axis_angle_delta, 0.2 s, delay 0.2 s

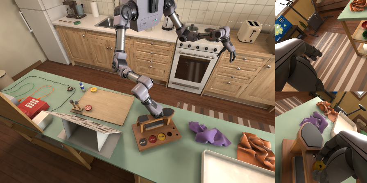R 554 -406 169, -1 -1 -100, 88 47 -1, 19, tips 15 30 124, 22 63 125, 5 64 124, -12 43 56, -28 40 50. L 592 425 256, 0 0 -100, -100 0 0, 96, tips 15 12 123, 26 -105 124, 5 -106 125, -16 -106 122, -40 -102 103. Base. Camera 848 -807 892, -52 45 -72, 66 75 -1

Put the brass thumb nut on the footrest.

right position: 0.1 0.0 -0.1; rotation: 0.00 -0.01 -1.00 46.8; gripper: 0.4; thumb: 0.2 2.0 -0.7; index: -0.1 -0.9 -0.3; middle: 0.0 -1.0 -0.5; ring: 0.0 0.0 0.0; little: 0.0 -0.1 0.1
left position: 0.0 0.0 0.0; rotation: 0.94 -0.32 0.08 0.1
base: 0.0 0.0 0.0
